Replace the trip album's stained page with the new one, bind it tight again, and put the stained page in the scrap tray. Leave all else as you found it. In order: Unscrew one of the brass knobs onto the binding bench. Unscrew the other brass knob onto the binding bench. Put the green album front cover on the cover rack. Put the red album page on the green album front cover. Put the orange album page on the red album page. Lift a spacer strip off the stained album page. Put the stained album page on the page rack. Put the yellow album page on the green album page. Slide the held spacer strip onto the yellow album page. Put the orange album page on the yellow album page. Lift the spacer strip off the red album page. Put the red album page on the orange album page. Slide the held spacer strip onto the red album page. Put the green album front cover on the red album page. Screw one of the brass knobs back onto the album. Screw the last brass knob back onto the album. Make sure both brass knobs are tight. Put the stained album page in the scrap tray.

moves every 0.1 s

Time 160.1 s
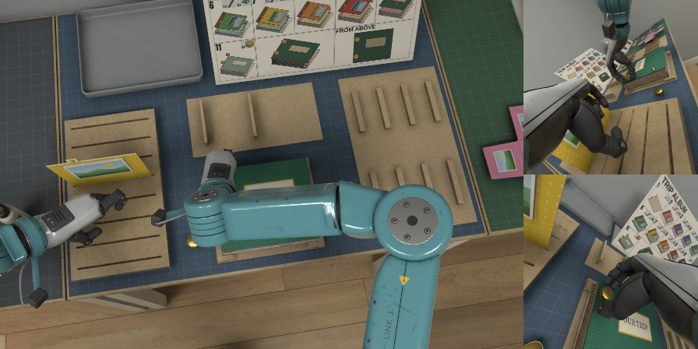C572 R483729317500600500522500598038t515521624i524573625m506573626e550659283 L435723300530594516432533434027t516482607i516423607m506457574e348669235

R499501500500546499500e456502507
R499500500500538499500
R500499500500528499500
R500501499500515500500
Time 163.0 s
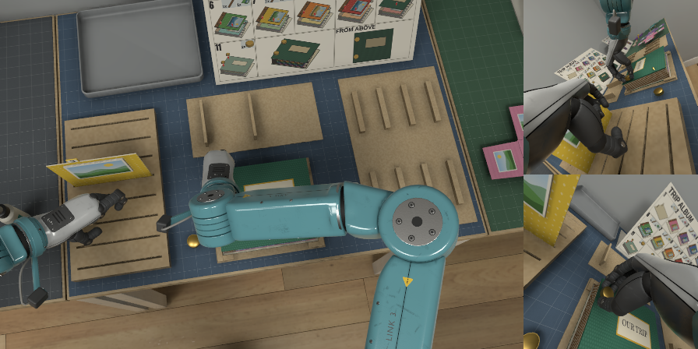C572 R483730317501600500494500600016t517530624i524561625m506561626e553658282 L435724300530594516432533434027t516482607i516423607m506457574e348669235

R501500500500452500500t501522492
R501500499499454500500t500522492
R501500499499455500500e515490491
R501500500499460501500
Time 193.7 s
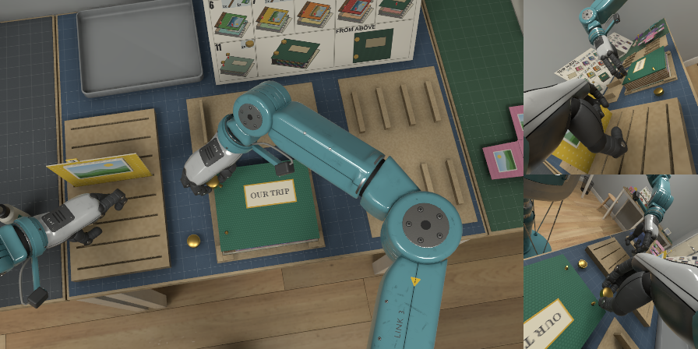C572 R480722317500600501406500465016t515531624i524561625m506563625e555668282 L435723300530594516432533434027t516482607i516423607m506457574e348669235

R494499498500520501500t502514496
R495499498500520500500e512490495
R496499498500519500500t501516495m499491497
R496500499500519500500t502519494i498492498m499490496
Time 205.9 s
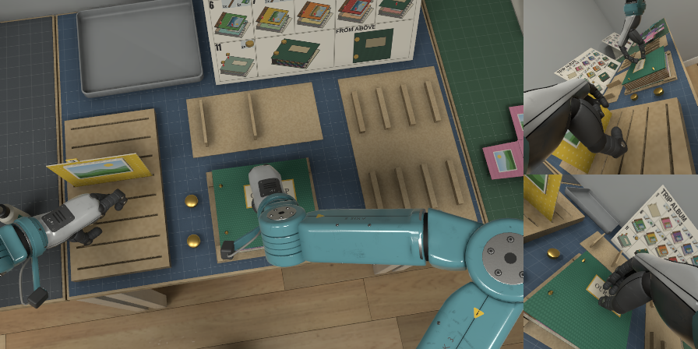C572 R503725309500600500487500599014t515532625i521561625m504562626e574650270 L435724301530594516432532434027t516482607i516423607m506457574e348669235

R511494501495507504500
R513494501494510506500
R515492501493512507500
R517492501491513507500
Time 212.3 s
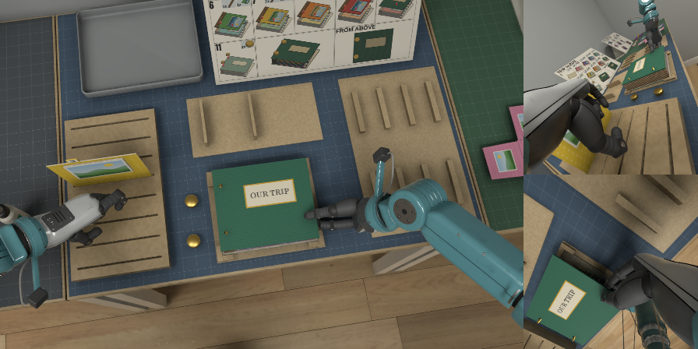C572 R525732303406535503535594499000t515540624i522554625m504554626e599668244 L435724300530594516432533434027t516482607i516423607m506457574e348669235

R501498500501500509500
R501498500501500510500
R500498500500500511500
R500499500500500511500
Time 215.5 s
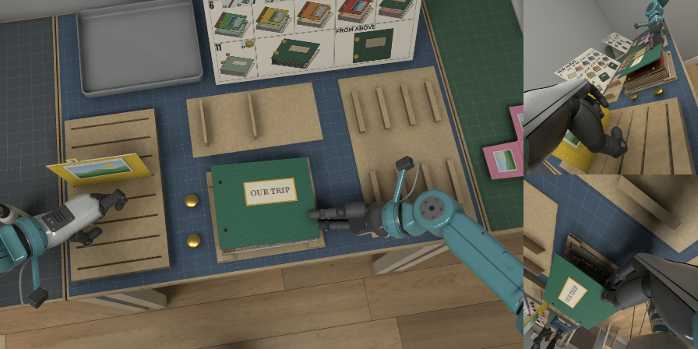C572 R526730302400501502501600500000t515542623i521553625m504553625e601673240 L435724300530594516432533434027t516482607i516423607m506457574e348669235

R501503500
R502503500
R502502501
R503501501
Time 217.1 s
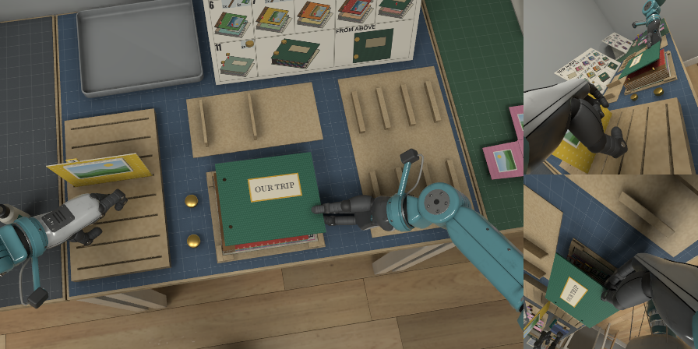C572 R528727305400505502505600500000t515542623i521553625m504553625e601672241 L435724300530594516432533434027t516482607i516423607m506457574e348669235

R496489517500500496500
R495494522e491494520
R494496525
R493496526500500499500
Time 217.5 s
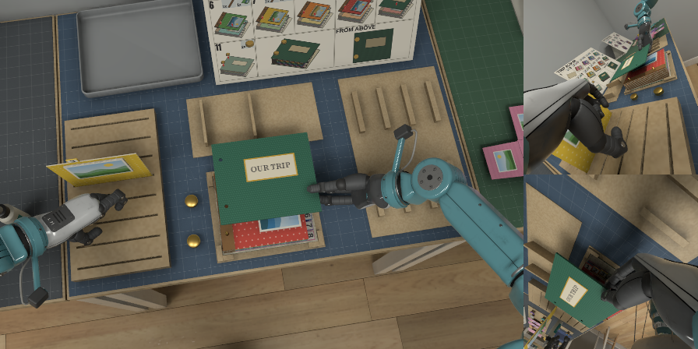C572 R526725315400508502508600500000t515542623i521553625m504553625e597670248 L435724301530594516432533434027t516482607i516423607m506457574e348670235

R492497525
R492499525500500499500
R491499525e485505520
R491499525500501499500
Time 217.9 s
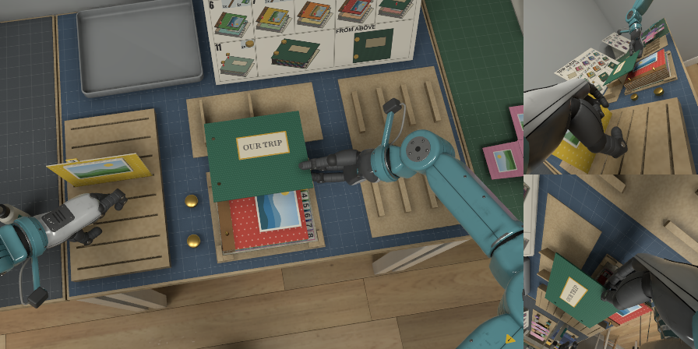C572 R523724324400509502509600500000t515542623i521553625m504553625e591670257 L435724301530594516432533434027t516482607i516423607m506457574e348670235

R490500524
R489501524500500499500
R489504524e480510519
R488506523501500499500
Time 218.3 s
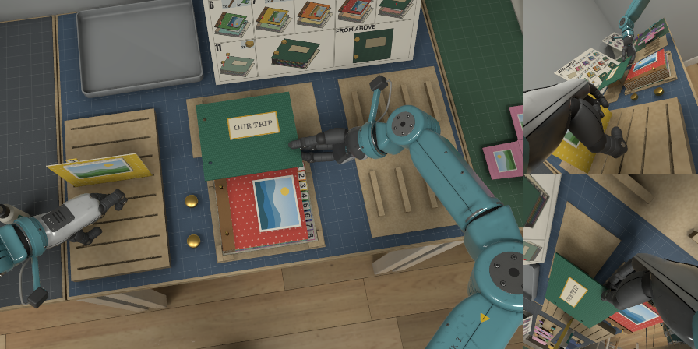C572 R518725336401511502511599499000t515542623i521553625m504553625e583673266 L435724301530594516432533434027t516482607i516423607m506457574e348670235

R488509521501500498500e478514516
R488510520
R488510518500500499500
R489509516
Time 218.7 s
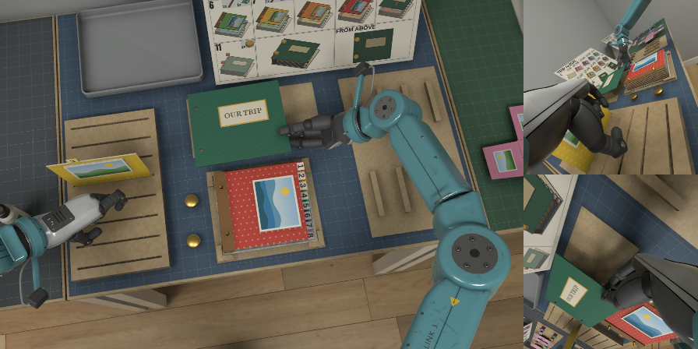C572 R513730344401513501513599500000t515542623i521553625m504553625e573678273 L435724300530594516432532434027t516482607i516423607m506457574e348669235

R491507512
R494505508e489509506
R497503504
hold
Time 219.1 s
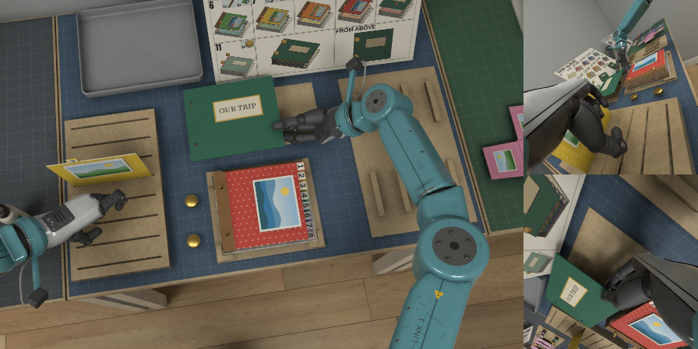C572 R510732347401513501513599500000t515542623i521553625m504553625e567681276 L435724301530594516432533434027t516482607i516423607m506457574e348669235

hold
hold
hold
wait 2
R501500501
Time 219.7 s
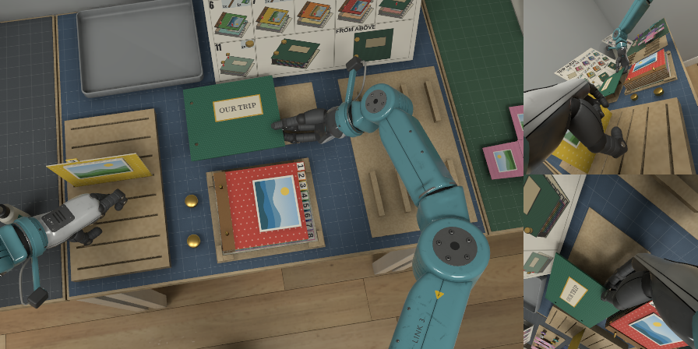C572 R511731347401513501513599500000t515542623i521553625m504553625e567681276 L435724300530594516432533434027t516482607i516423607m506457574e348669235

hold
hold
hold
R500501500500500498500t505538478i497475486m501486492
R499502500500500496500t503532483i498479489m500488493
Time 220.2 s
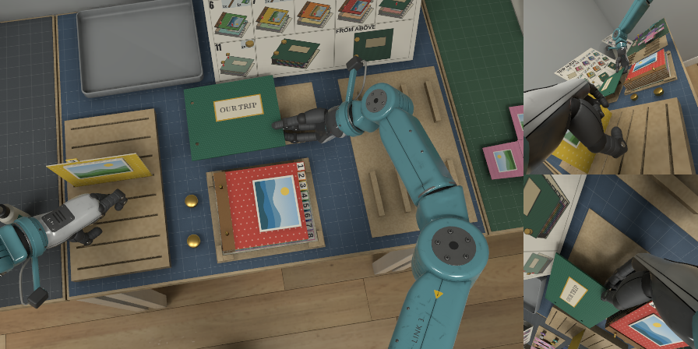C572 R511732347401514501514599500000t515542623i521553625m503552625e567681276 L435724300530594516432533434027t516482607i516423607m506457574e348669235

R499504500500500494500t502527487i498482491m501490495
R499505500499500493500t502524489i498485493m504492496
R499505500499500492500t502522491i499486494m503493497
R499505500500500491500t502520491i500487494
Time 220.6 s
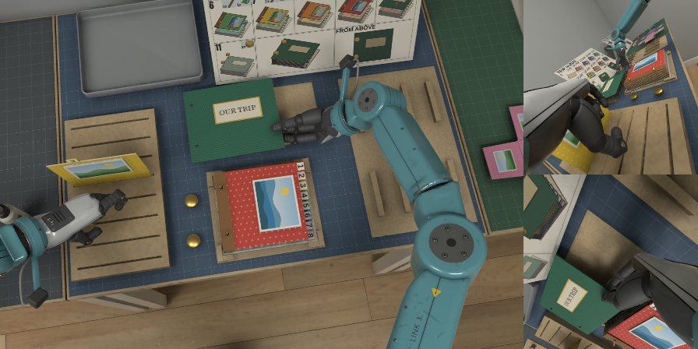C572 R510734347403524501524597499000t514541624i518553625m504553625e566679277 L435724300530594516432533434027t516482607i516423607m506457574e348669235

R499504500500500491500t503519492m501492496
R500503500500500491500t502518493i500488495
R500503500500500492500t502517493
R500503501500500494500i499489495
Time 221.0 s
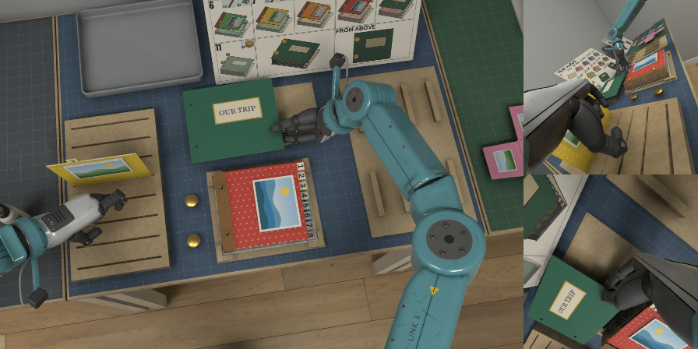C572 R510736347407536501536593499000t515541624i522553625m504553626e565676278 L435724300530594516432533434027t516482607i516423607m506457574e348669235

hold
Rt501516494m500492496
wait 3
Rt501508497i500494498m501496498
Rt501500500i501500500m501500500
Rt500499500i500501500m500501500
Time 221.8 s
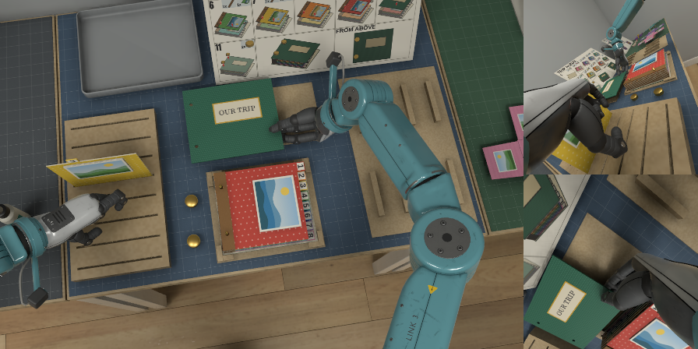C572 R510736347408539501539592499000t515539624i521555625m504554626e564675278 L435723300530594516432533434027t516482607i516423607m506457574e348669235

Rt500499500i500502500m500502500
Rt500498500i499502500m500503500
Rt500498500i499503500m500504500
Rt500494500i500505500m500509499
Rt500493500m500510499
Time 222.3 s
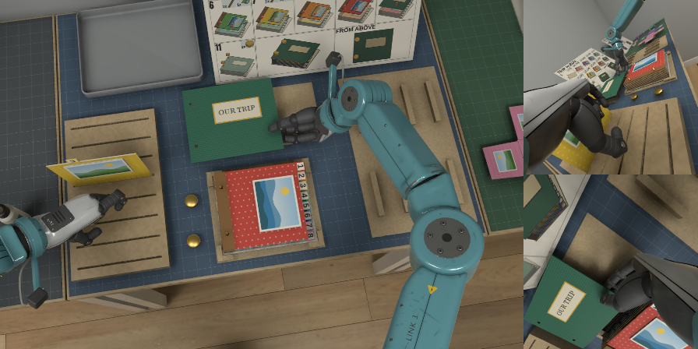C572 R510735347408539501539592499005t514536624i520558625m504555625e564675278 L435723300530594516432533434027t516482607i516423607m506457574e348669235

Rt501496500m500511500
Rt501499500i501501500m500511501
Rm500511502
Rm500511502
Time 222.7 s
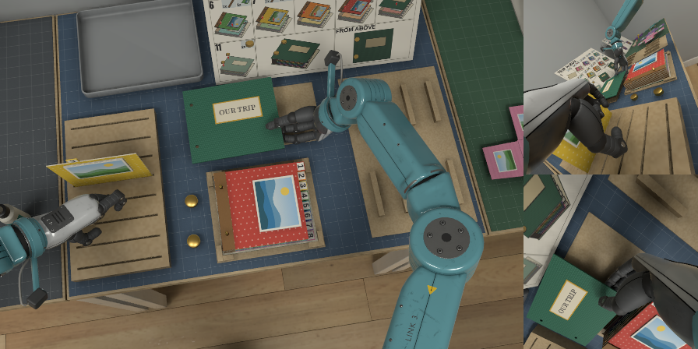C572 R509735347408539501539592499012t515532624i521561625m504558623e564675278 L435723300530594516432533434027t516482607i516423607m506457574e348669235

Rm500512502
Rm500512503
Rm500512503
R505507499m500512503
R508507500
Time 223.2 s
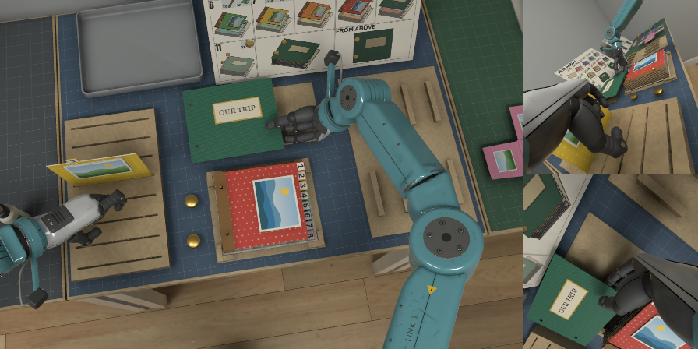C572 R509734347408539501539592499013t515532624i521561625m504560625e564675278 L435724300530594516432533434027t516482607i516423607m506457574e348669235

R512507500m500512502
R517506500
R521506499
R523504498
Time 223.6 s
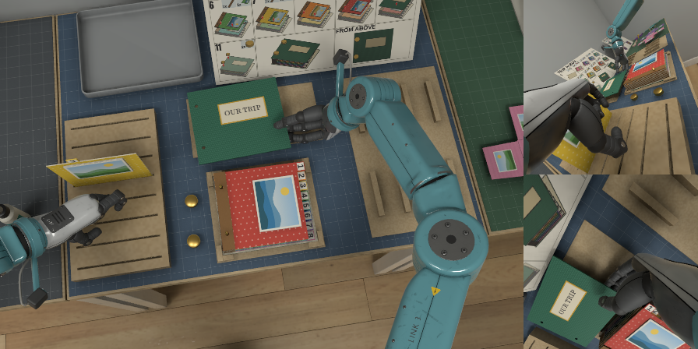C572 R514734348408539501539592499014t515532624i521561625m504562625e566675277 L435724300530594516432533434027t516482607i516423607m506457574e348669235

R524501496
R524498494
R521494492500501500500m500505501
R517489491m500501501
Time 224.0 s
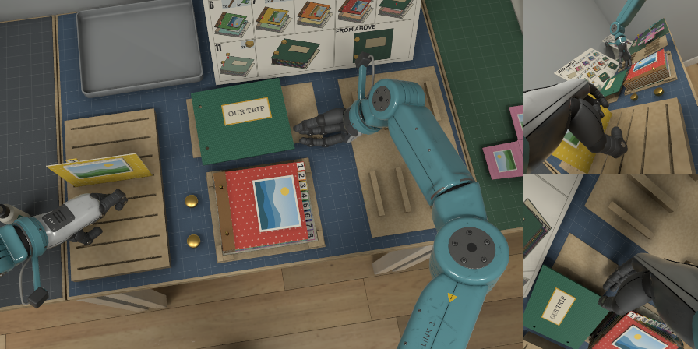C572 R524733345408540502540592499019t515532624i521561625m504571627e572674274 L436724301530594516432533434027t516482607i516423607m506457574e348669235

R515487490500500500500m500493499
R513487488m500491498
R510488485e517488487
R506489483500500499500
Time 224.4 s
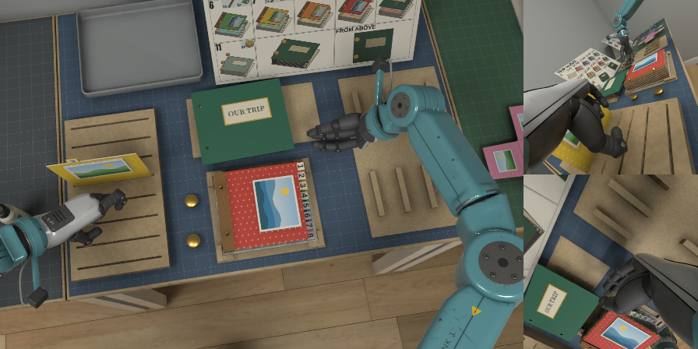C572 R529728340408540502540592499015t515532624i521561625m504563625e579670269 L435723301530594516432533434027t516482607i516423607m506457574e348669235

R504490481m500498500
R504493481499500499500
R503494484
R502495488
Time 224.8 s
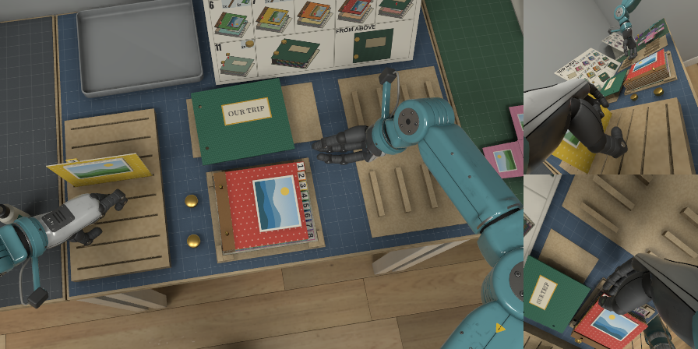C572 R530724332409541502541591498014t515532624i521561625m504561625e586667263 L435724300530594516432533434027t516482607i516423607m506457574e348669235

R501497491500500499500
R501499495
hold
R500500500
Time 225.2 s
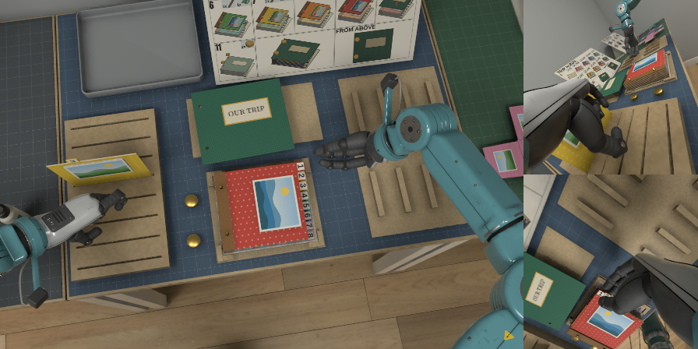C572 R531723330409542503542591498014t515532624i521561625m504561625e588666261 L435724300530594516432533434027t516482607i516423607m506457574e348669235

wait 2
Rt500499501i500502501
Rt499490503i499513503m500493494
Rt499474502i497529502m501482476
Rt500463499i495537498m502485461
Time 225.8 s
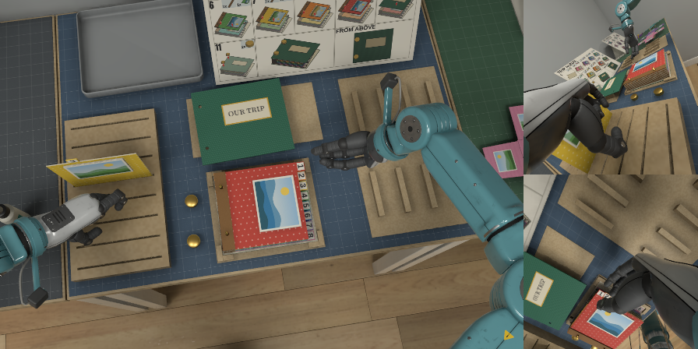C572 R531723330409542502542591498026t514522627i520575628m504552616e588666261 L435724300530594516432533434027t516482607i516423607m506457574e348669235

Rt501466496i495531495m501492463
Rm501500475
Rm500500488
hold
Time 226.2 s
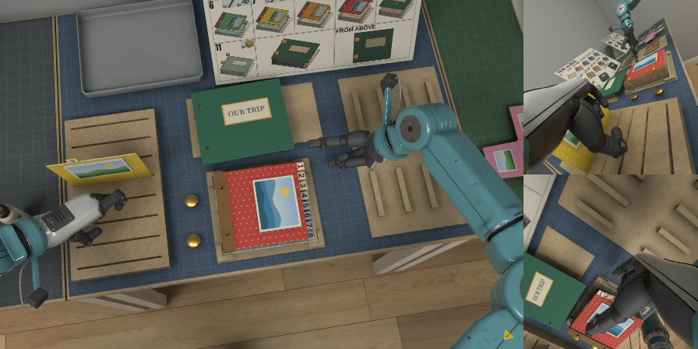C572 R531723330409542502542591498070t515489623i515605624m506544577e588666261 L435724300530594516432533434027t516482607i516423607m506457574e348669235

Rm500500498
Rm500500499
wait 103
R500500499 L500500499
R501500497 L500500497 B502500500
R501500495 L501500495 B505500500
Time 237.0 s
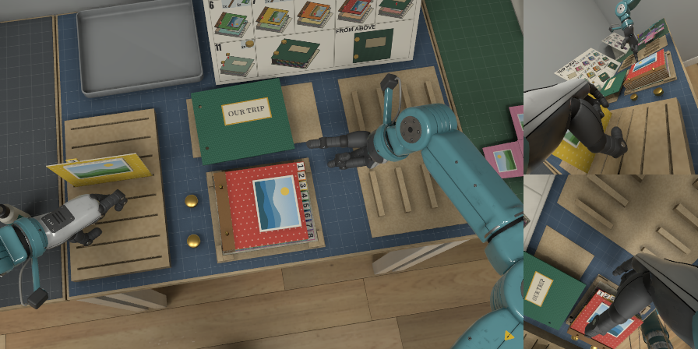C572 R531723330409542502542591498071t515488623i515606623m506544575e588666261 L435723300530594516432533434027t516482607i516423607m506457574e348669235

R501500493 L501500493 B508500500
R501500490 L501501491 B510500500
R502500488 L502500488 B512500500
R502500487 L502500486 B513500500
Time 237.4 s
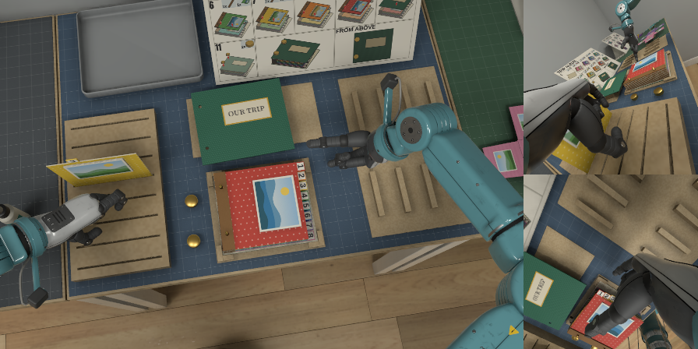C572 R531723330409542503542591498072t515488623i515606623m506544575e590666262 L435723300530594516432533434027t516482607i516423607m506457574e346671237

R502500486 L502500486 B514500500
R502500485 L502500485 B514500500
R502500485 L502500485 B514500500
R502500485 L502500485 B514500500
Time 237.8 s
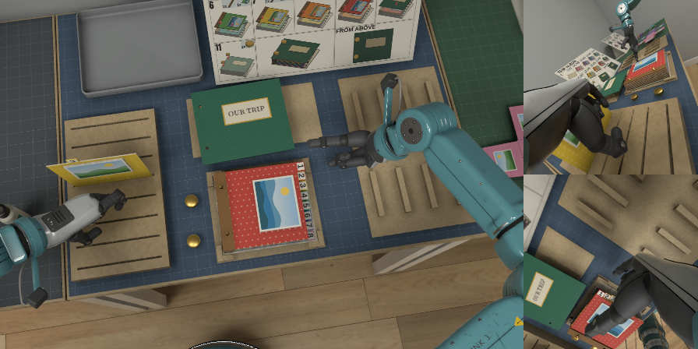C572 R531723330409542503542591498072t515488623i515606623m506544575e593667263 L435723300530594516432533434027t516482607i516423607m506457574e343673240

R502500486 L502500486 B514500500
R502500488 L503500487 B513500500
R502500489 L502501489 B511500500
R501500490 L501500491 B509500500
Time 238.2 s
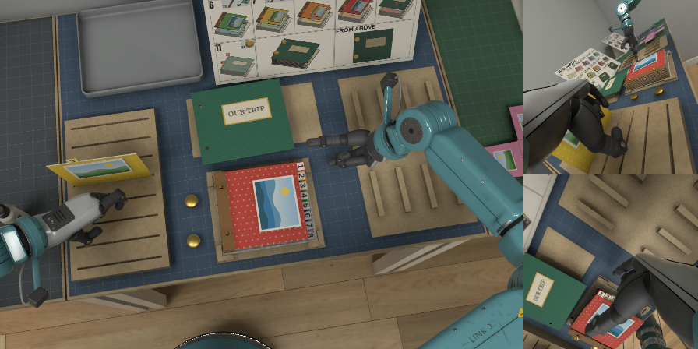C572 R531723330409542502542591498072t515488623i515606623m506544575e595667264 L435724301530594516432533434027t516482607i516423607m506457574e341674243

R501500492 L501500492 B507500500
R500500495 L501500495 B505500500
hold
hold
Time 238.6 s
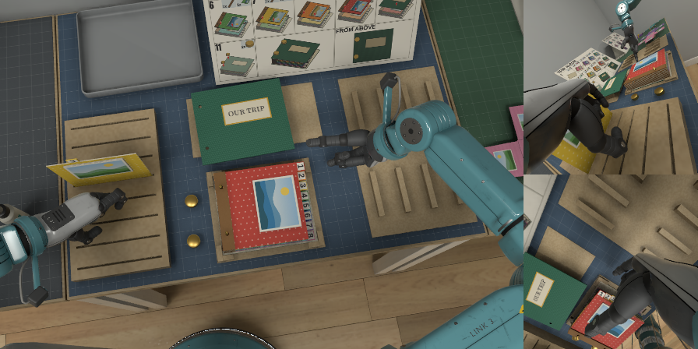C572 R531723330409542502542591498072t515488623i515606623m506544575e596667264 L435724301530594516432533434027t516482607i516423607m506457574e341675244

hold
hold
hold
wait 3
Rt500510502i500490502
